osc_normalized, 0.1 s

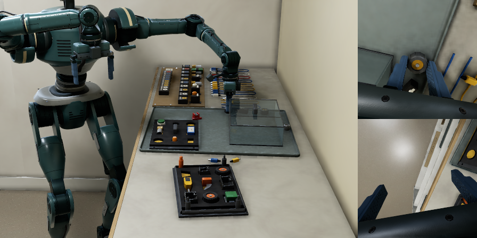R 465 -64 269, 0 0 -100, 0 100 0, 110. L 368 547 28, 0 0 -100, -85 52 0, 32. Base. Camera 2047 -583 772, -82 44 -37, 47 88 0

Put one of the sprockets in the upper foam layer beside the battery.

[0.000, 0.000, 0.000, 0.000, 0.000, 0.000, -1.00, 0.001, 0.000, 0.018, 0.000, 0.000, 0.000, 0.99, 0.000, 0.000, 0.000]
